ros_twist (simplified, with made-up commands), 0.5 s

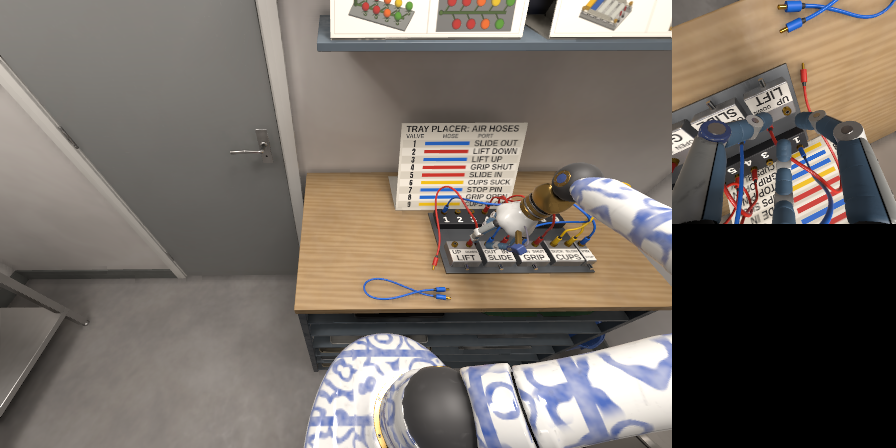R 454 -245 156, 19 24 -95, 72 62 30, 30, tips 0 -23 146, 19 11 146, -20 11 147. Base. Head 0 50. Camera 17 151 736, 64 0 -77, 0 -100 0

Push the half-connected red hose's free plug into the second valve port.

twist: {linear: {x: 0.001, y: 0.090, z: -0.033}, angular: {x: -0.24, y: 0.34, z: -0.92}}
gripper: {position: 0.030}
thumb: {thumb_x: 0.000, thumb_y: 0.000, thumb_z: 0.000}
index: {index_x: 0.000, index_y: 0.000, index_z: 0.000}
middle: {middle_x: 0.000, middle_y: 0.000, middle_z: 0.000}
cmd_vel: {linear: {x: 0.000, y: 0.000}, angular: {z: 0.000}}
head: {pan: 0.00, tilt: 0.00}
